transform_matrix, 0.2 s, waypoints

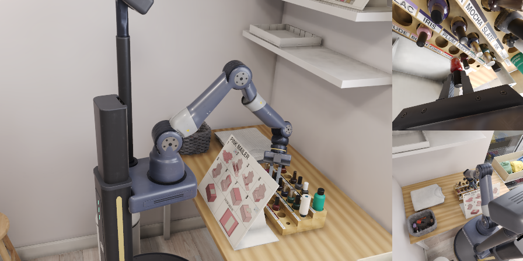R 466 -191 137, -35 -39 -85, 76 -65 -1, 19. Base. Camera -482 -1271 1034, 42 80 -44, 89 -45 4
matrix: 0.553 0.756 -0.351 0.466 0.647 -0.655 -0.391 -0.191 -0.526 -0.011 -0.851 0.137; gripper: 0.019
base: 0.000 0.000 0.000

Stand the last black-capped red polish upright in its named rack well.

matrix: 0.561 0.752 -0.347 0.466 0.637 -0.660 -0.399 -0.193 -0.529 0.003 -0.849 0.119; gripper: 0.013
